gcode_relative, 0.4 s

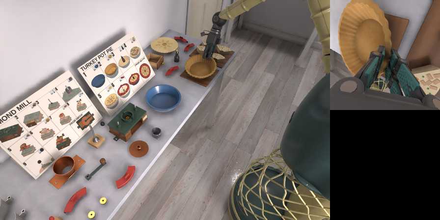R 774 -272 938, 0 42 -91, 0 -91 -42, 13. Base. Camera 314 902 1822, 37 -55 -75, -83 -56 0

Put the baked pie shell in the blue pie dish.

G91 G1 X-0.1 Y3.6 Z26.0 A0.0 B0.0 C0.0 S0.0
